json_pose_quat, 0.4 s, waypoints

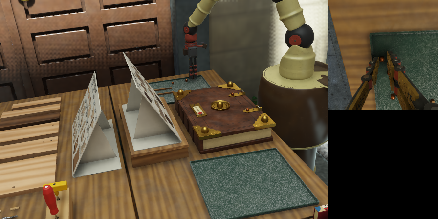R 326 -526 896, 0 0 -100, 23 97 0, 19. Base. Camera 1263 1250 1720, -34 -82 -46, -91 42 -7
{"arm": {"position": [0.326, -0.526, 0.896], "rotation": [0.000, -0.117, -0.993, 0.001], "gripper": 0.019}, "base": [0.000, 0.000, 0.000]}

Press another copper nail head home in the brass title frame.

{"arm": {"position": [0.325, -0.530, 0.891]}}
